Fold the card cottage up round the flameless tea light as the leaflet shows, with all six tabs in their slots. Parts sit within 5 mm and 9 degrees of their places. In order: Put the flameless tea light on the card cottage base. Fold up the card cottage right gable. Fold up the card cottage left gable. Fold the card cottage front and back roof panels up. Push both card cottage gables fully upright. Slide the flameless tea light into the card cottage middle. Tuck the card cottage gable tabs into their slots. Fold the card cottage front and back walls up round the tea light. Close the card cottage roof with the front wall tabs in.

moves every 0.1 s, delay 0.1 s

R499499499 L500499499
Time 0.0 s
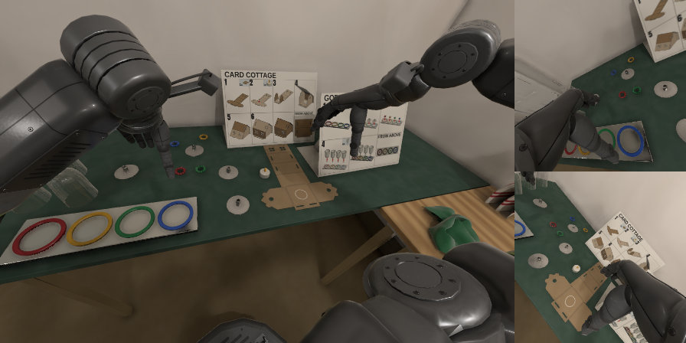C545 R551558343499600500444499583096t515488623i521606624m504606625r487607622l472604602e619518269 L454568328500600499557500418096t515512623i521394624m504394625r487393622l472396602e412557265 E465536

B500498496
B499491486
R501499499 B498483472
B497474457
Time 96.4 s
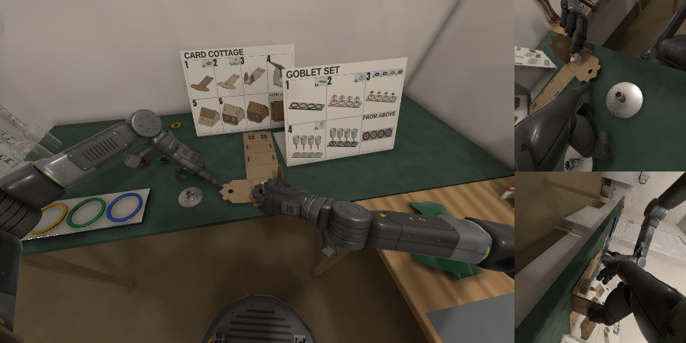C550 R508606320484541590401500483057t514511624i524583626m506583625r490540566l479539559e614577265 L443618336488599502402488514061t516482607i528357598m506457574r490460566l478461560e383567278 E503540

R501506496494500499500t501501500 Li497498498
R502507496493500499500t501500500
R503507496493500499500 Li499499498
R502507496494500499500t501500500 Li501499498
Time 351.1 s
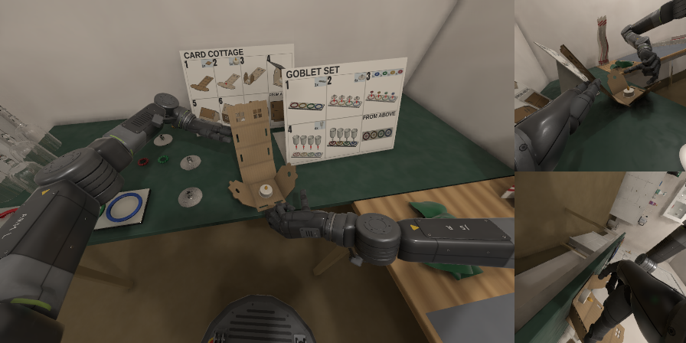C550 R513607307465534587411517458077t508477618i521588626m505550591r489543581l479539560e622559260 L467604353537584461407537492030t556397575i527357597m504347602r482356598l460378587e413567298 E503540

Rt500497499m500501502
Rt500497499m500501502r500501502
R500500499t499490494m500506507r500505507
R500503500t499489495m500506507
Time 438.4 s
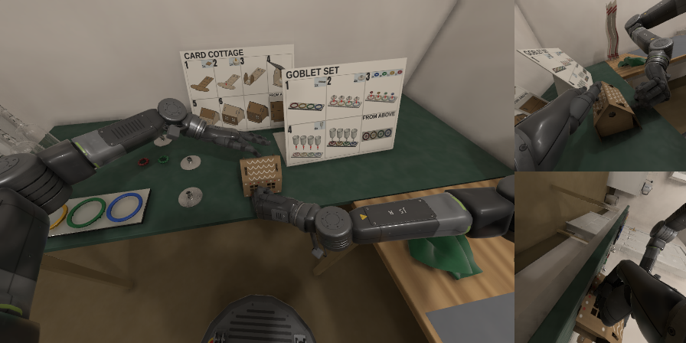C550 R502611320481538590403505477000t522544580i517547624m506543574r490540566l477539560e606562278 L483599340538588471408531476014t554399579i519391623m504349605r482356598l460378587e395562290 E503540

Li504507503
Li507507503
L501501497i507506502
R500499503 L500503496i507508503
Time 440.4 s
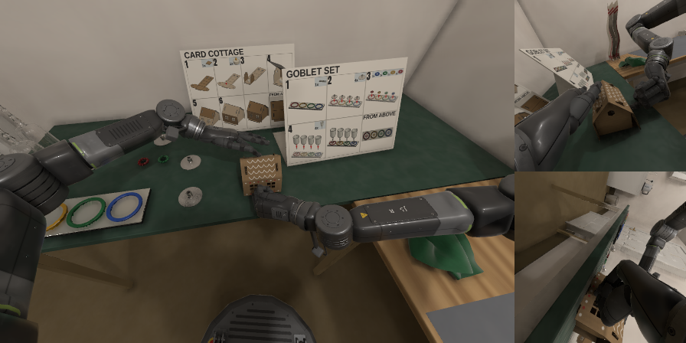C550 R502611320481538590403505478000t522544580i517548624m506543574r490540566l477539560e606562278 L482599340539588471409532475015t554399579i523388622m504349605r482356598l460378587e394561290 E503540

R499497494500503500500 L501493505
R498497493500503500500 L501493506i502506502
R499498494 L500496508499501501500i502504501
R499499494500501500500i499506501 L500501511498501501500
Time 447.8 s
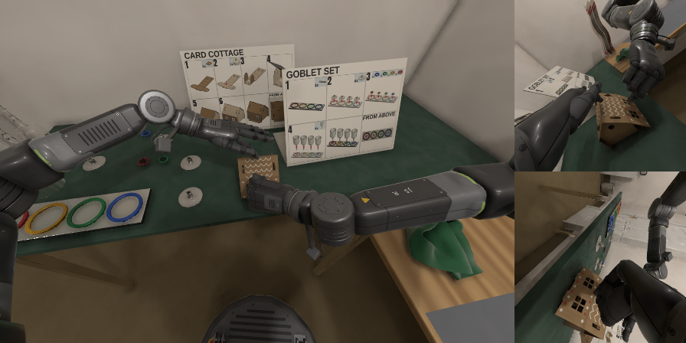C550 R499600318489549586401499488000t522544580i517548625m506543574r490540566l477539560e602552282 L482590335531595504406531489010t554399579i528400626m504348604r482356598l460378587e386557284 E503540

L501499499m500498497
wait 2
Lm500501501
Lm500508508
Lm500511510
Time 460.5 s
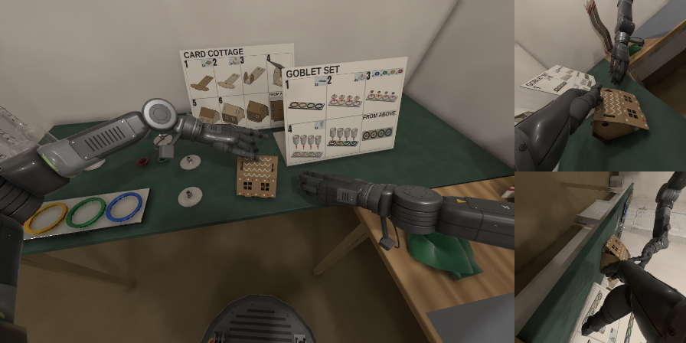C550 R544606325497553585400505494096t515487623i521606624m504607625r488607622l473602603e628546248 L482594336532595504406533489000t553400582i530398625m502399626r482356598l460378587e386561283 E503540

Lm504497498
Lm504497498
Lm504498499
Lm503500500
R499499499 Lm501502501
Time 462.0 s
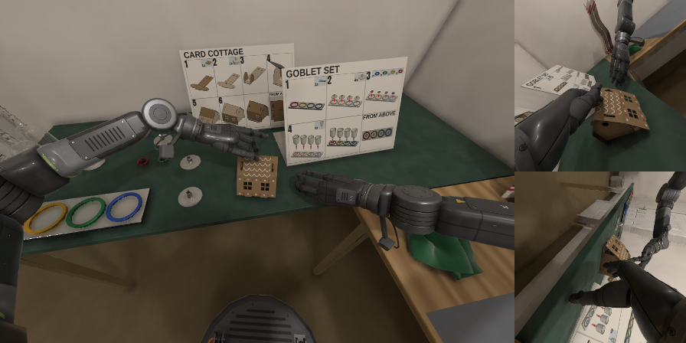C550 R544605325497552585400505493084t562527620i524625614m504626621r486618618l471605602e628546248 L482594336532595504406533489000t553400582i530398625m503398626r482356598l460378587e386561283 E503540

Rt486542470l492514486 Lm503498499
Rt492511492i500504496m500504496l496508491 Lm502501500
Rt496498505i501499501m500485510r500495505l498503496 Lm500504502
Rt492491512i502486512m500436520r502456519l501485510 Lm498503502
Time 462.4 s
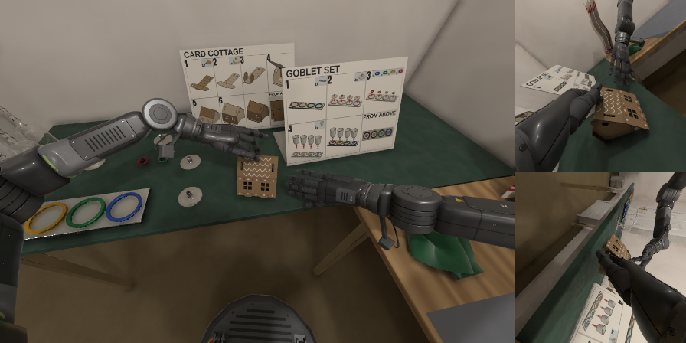C551 R544606325497554584400505494030t561600577i527640601m505649606r483640602l462620589e628546248 L482594337532595504406533489000t553400582i530398625m506395624r482356598l460378587e386561283 E503540

Rt483486515i502474519m500397489r505409501l508443513 Lm496503502
Rt475485512i502481513m501412447r506408460l516420484 Lm496504502
Rt480488505i501484508m500457441r506445439l514438455 Lm497505501
Rt487494502i500491504r502485459l511475454 Lm500502500
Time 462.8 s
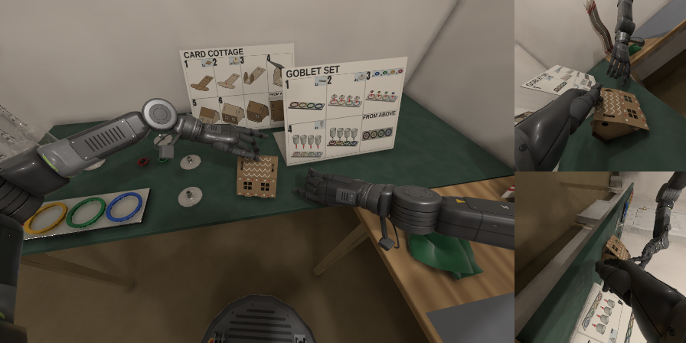C550 R544606325497553585400505494000t545586593i529619618m505547599r488551604l468562601e628546248 L482594336532595504406532489000t553400582i530398625m502397626r482356598l460378587e386561283 E503540

Rt495497500l503498477 Lm503500499
Rt500497501m500500497r500501494l500501493 Lm504497498
Rt501498501i496507497l500500498 Lm504497498
Ri496508496 Lm504497498
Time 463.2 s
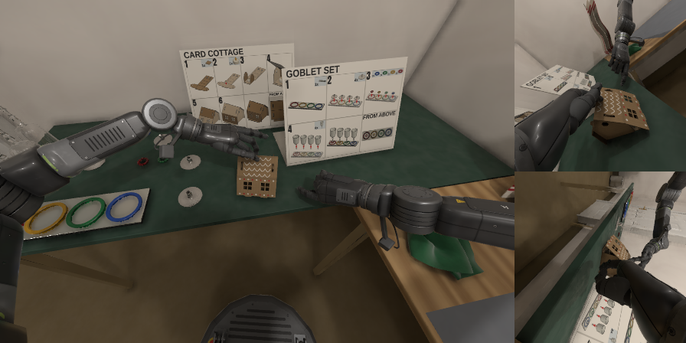C550 R544606325497553585400505494000t532580594i529610621m505540565r490537562l478537556e628546248 L482594336532595504406532489000t553400582i530398625m503398625r482356598l460378587e386561283 E503540

Ri496508496 Lm504498499
Ri499508496 Lm502500501
Ri500507496 Lm500503502
Ri500507496 Lm497503502
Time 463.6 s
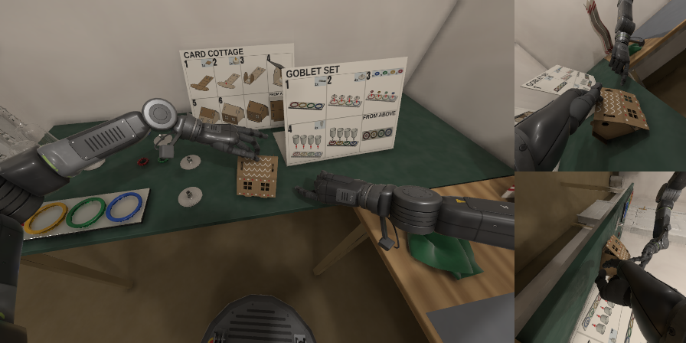C550 R544606325497553585400505494000t533578595i525620617m505540564r490538559l478537555e628546248 L482594336532595504406532489000t553400582i530398625m506395624r482356598l460378587e386561283 E503540

Ri500506496 Lm496504502
Ri500506496 Lm496504502
Ri501504496 Lm497505501
Ri501504497 Lm500504500
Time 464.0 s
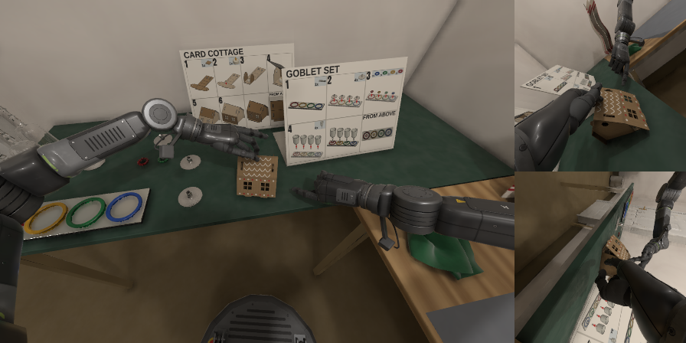C550 R544606325497553585400505494000t533578595i525629612m505540564r490538559l478537555e628546248 L482594336532595504406532489000t553400582i530398625m502397626r482356598l460378587e386561283 E503540

Ri501504496 Lm502502499
Ri500506495 Lm504499499
Lm504497498
Ri500505495 Lm504496498
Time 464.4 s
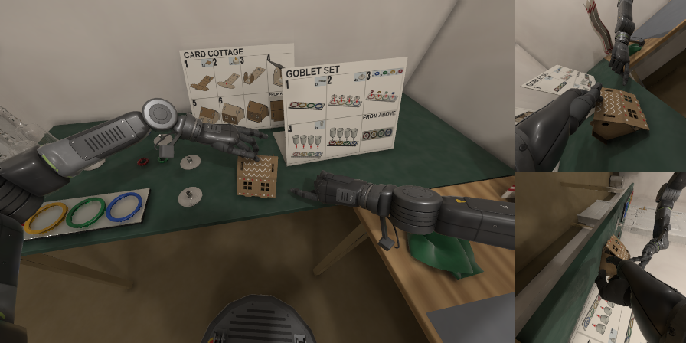C550 R544606325497553585400505494000t533578595i526635606m505540564r490538559l478537555e628546248 L482594337532595504406532489000t553400582i530398625m503399625r482356598l460378587e386561283 E503540

R498501499502500501500 L500500499m504496499
R496503500504500501500i501504496
R494506501506500501500i501503497 L500501500m501501502
R492508503508501502500 Lm499503502
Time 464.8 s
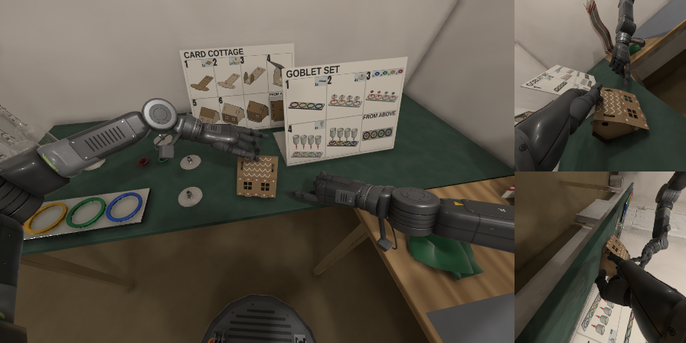C550 R543607325497551586400504494000t533578595i526639602m505540564r490538559l478537555e629549247 L482594337532595504406533489000t553400582i530398625m506394624r482356598l460378587e386561283 E503540

R490509503510501503500i500501499 L500502500m497503502
R489509503510501503500 Lm496505502
R488507503510500502500 Lm497507501
R488507504510500503500 Lm498507500
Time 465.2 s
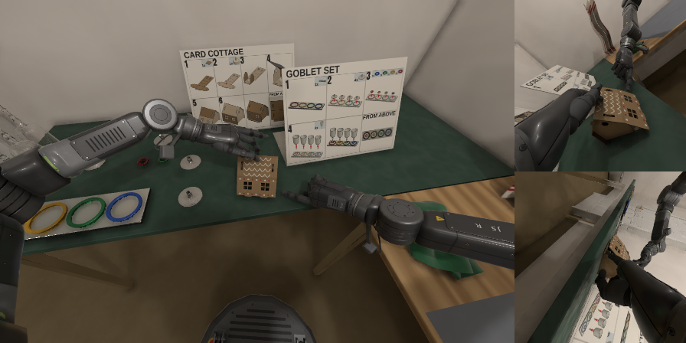C550 R540610326496541591400502495000t533578595i527642599m505540564r490538559l478537555e628560248 L482594337533594504406533489000t553400582i530397625m503396626r482356598l460378587e386561284 E503540

R488506505510500503500i500500499 Lm501504500
R489506506509500503500 Lm504502499
R491504505507500502500i500500499 Lm504499499
R494503503505500501500i500500501 Lm504497498
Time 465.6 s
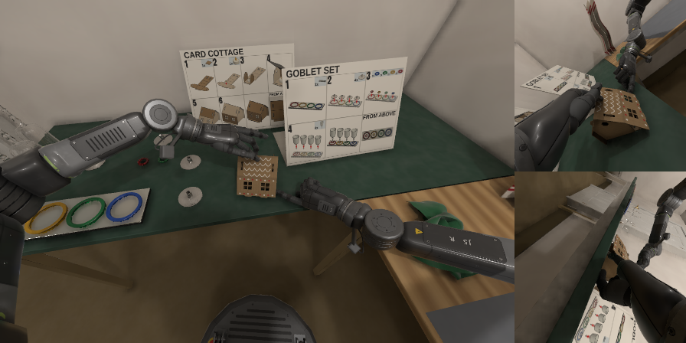C550 R535612329495529595400499495000t533578595i526641599m505540564r490538559l478537555e625571249 L482594337533594504406533489000t553400582i531398625m501400626r482356598l460378587e386561284 E503540

R496502501 Lm504496499
Ri500500501 Lm504496500
R499501500i500501498 Lm503499501
Ri500502497 Lm502502502
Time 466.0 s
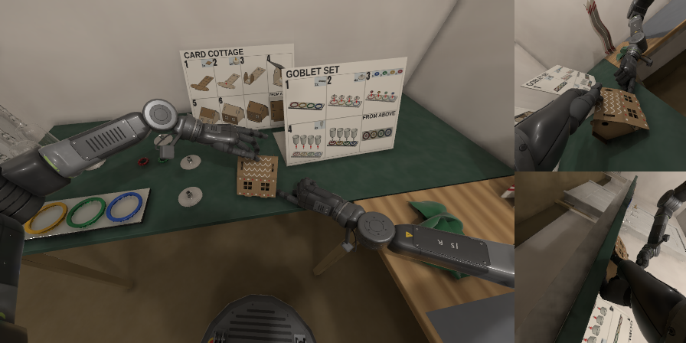C550 R533613330495525597400498495000t532579595i526642599m505540564r490538559l478537555e624574249 L482594337533594504406533489000t553400582i531397625m505395624r482356598l460378587e386561284 E503540

R500501500501500500500 Lm500504502
Lm499505502
Ri500503497 Lm497507501
L500501499m497508501
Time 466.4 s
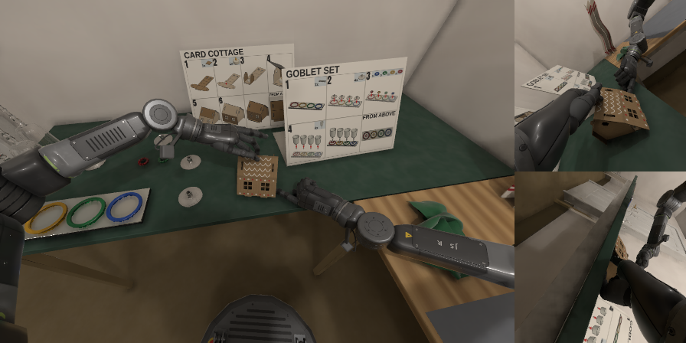C550 R533613330495524597400497495000t532579595i526641600m505540564r490538559l478537555e624575249 L482594337533594504406533489000t553400582i531398625m504395626r482356598l460378587e386561284 E503540

R499499498500500498500
R499496495502500495500 Lm500505500
R497494493504500494500 Lm503502499
R494496495503500495500 Lm504500499
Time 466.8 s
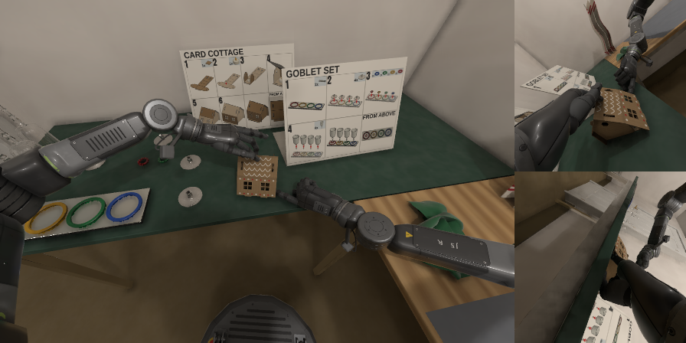C550 R533612330495524597400500495000t533578595i526644597m505540564r490538559l478537555e624574250 L482594337533594504406533489000t553400582i530398625m501399626r482356598l460378587e386561284 E503540

R490498499 Lm504498499
R487500503 Lm504497499
R485500505i501502498 Lm504497500
R485499506i501502497 Lm504499501
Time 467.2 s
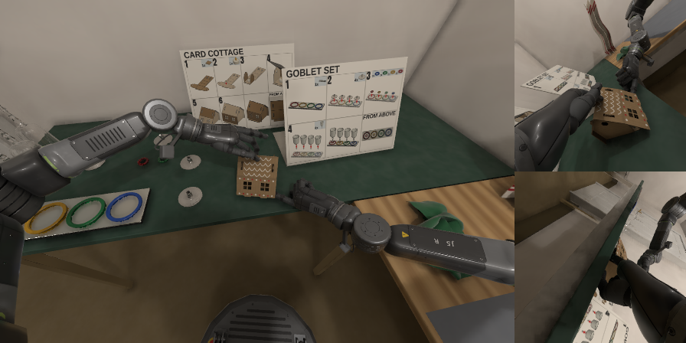C550 R529612329496521598400504495000t533578595i527643597m505540564r490538559l478537555e622574254 L482594337533594504406533489000t553400582i531397625m504396624r482356598l460378587e386561283 E503540

R484499506500501500500 Lm502502502
R485499505500503500500i500502497e487503519 Lm501504502
R486499504500504500500i499503497e487503518 Lm499506502
R488498503500503500500i498503497e489503514 Lm498508501
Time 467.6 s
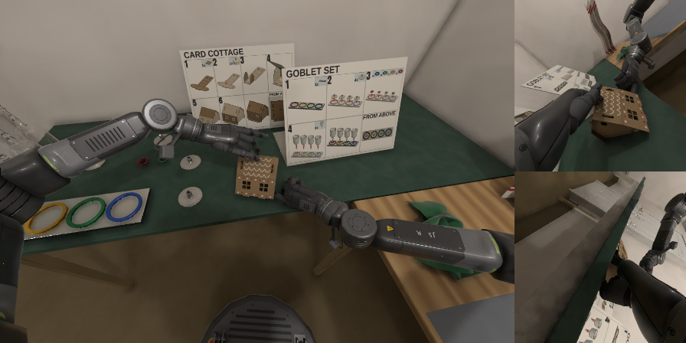C550 R524611332498521598400504497000t533578595i527643598m505540564r490538559l478537555e617576261 L482594337533594504406533489000t553400582i531398625m505395626r482356598l460378587e386561283 E503540

R491498501500502500500i498502497e492503510 Lm497508501
R495498500i498502497e495501506 Lm498506500
Ri499502497
Ri501502497 Lm502502499
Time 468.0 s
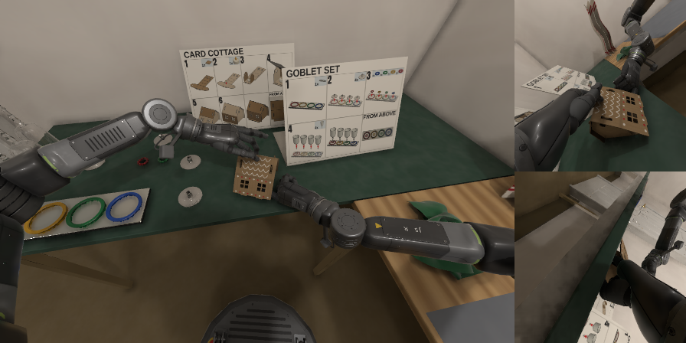C550 R521611333501521598400504500000t533578595i525644597m505540564r490538559l478537555e615576263 L482594337533594504406533489000t553400582i530399626m502399626r482356598l460378587e386561283 E503540

Ri502502497 Lm504501499
R500499499500501501500i504502497 Lm504500499
R499499499500503501500i504502497 Lm504499499
R499499498500506500500 L500502499m504500500
R499499495500509500500i500502497 L500503499m504500501
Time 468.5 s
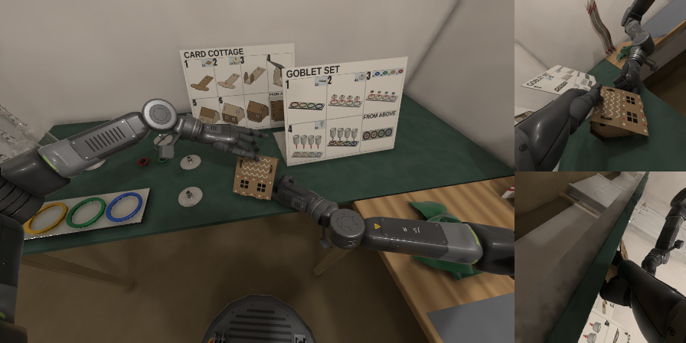C550 R521611333503521598400504502000t533578595i529643597m505540564r490538559l478537555e614577264 L482594337533594504406533489000t553400582i531398625m504397624r482356598l460378587e386561283 E503540

R500500493500511500500i497503497 Lm503503502
R499500493500513500500i495503497
R499500492500515500500i494503497 L501503499m501504502
R499499492500515500500i495502497 Lm500506502
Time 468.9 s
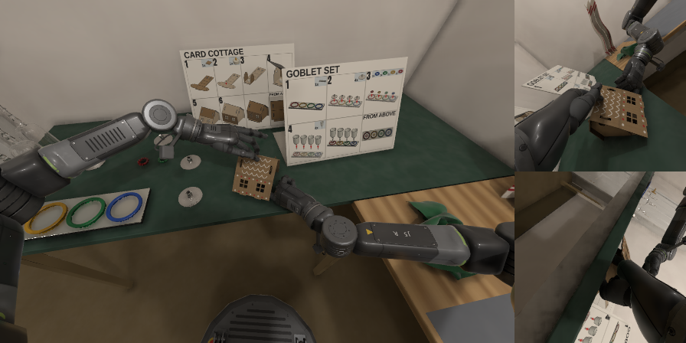C550 R521611331515521597401504515000t533578595i527645595m505540564r490538559l478537555e611580266 L482594337533594504406533489000t553400582i531398625m505395625r482356598l460378587e386561283 E503540

R500499491500514500500i498502497 Lm499507501
R499499492500512500500i503500500e483512509 Lm499508501
R499499494500510500500i506497504
R499499496500506500500i505494507
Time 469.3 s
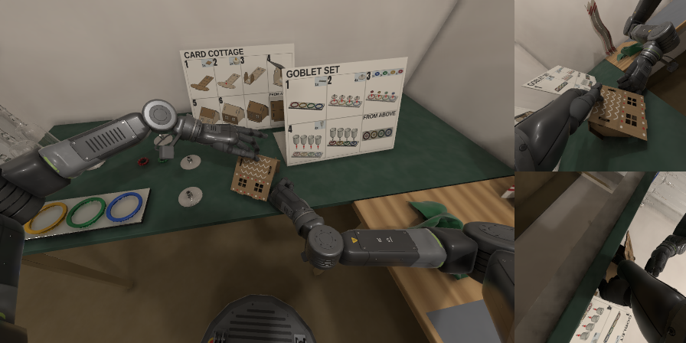C550 R522611328534521592406504534000t533578595i524646594m505540564r490538559l478537555e603587270 L482594337534594504407534489000t553400582i531398626m503396626r482356598l460378587e386561283 E503540

R500499498500503500500i505494507 Lm502507500
Ri503495505
Ri501497503 Lm503507500
Ri499501498 Lm504507501
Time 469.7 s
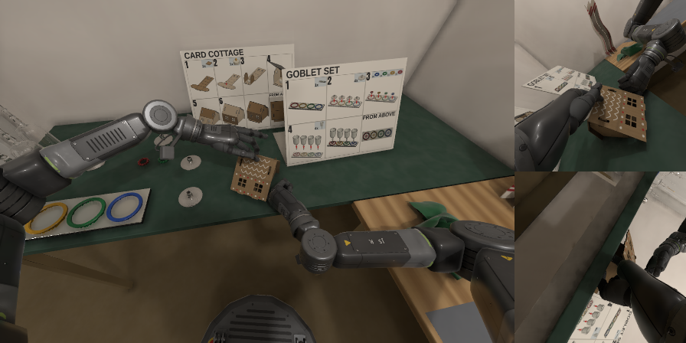C550 R522612327537521590407504537000t533578595i529641601m505540564r490538559l478537555e602588270 L482595337534594504407534489000t553400582i531398626m503396625r482356598l460378587e387562283 E503540

Ri496502497 Lm504508501
Ri495503496
R501499499i494504496
Ri496502498 Lm503507501
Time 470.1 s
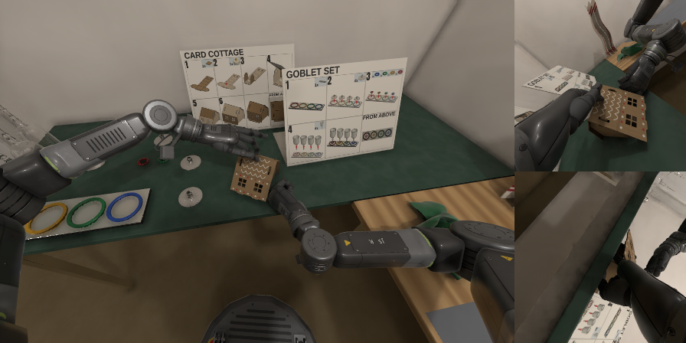C550 R522612327537521590407504537000t533578595i525641599m505540564r490538559l478537555e602588270 L482595337534594504407534489000t553400582i532399625m504396625r482356598l460378587e387562283 E503540

Ri499500501 Li498500500
Ri504497504
Ri506496504
Ri506500500
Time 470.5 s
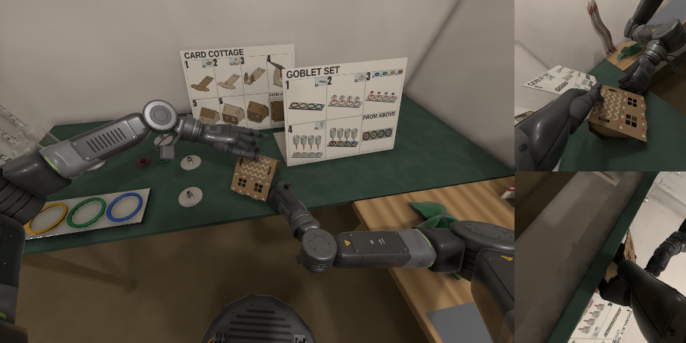C550 R522612327537521590407504538000t533578595i524643598m505540564r490538559l478537555e603588270 L482595337534594505407534489000t553400582i532398625m504396625r482356598l460378587e387562283 E503540

Ri506502497
R499499500500499500500i504502497
R498499501500498500500i501502497
R497500502500497500500i499503496 Li498501500
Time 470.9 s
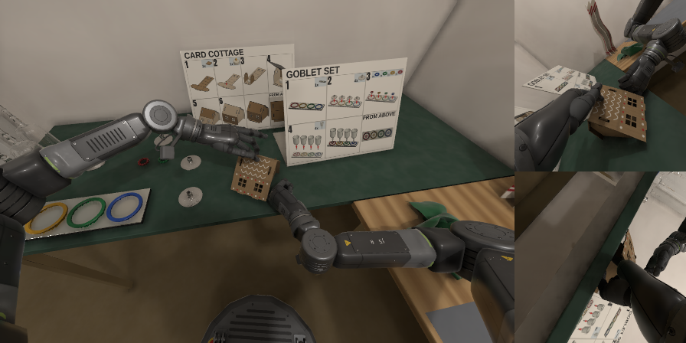C550 R522612327537521590407504537000t533578595i529642599m505540564r490538559l478537555e603588270 L482595337534594505407534489000t553400582i532398625m504396625r482356598l460378587e387562283 E503540

R496500502500497500500i499503497
R495500502500497500500
R496500502500496500500
R497500503500496500500 Li499500501
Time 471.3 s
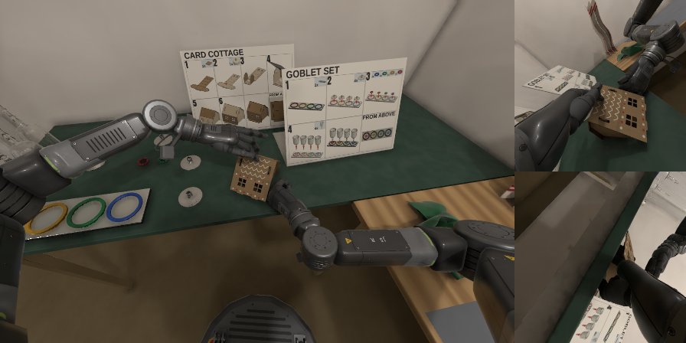C550 R520612328533521592406503533000t533578595i528643598m505540564r490538559l478537555e603587270 L482595337534594505407534489000t553400582i532399625m504397625r482356598l460378587e386562283 E503540

R497499503500496500500
R497499504500496500500
R497499504500496500500i499501499
R498499504500497500500 Lm502506500
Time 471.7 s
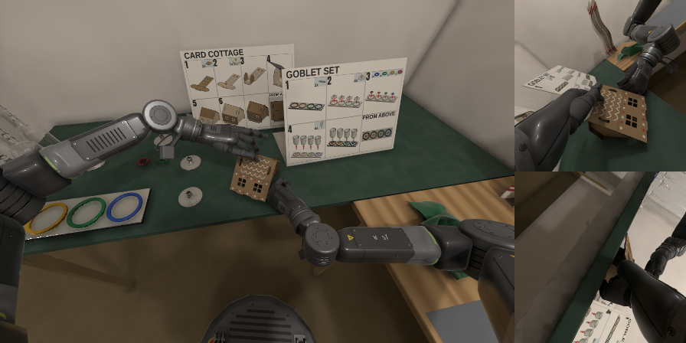C550 R519612330528521594404503528000t533578595i528644597m505540564r490538559l478537555e605586270 L482595337534594505407534489000t553400582i532399625m505397625r482356598l460378587e386562283 E503540

R499499503500497500500i498500499
R499499502t501500500
hold
R499499500500502500500i499501499 Lm502507501
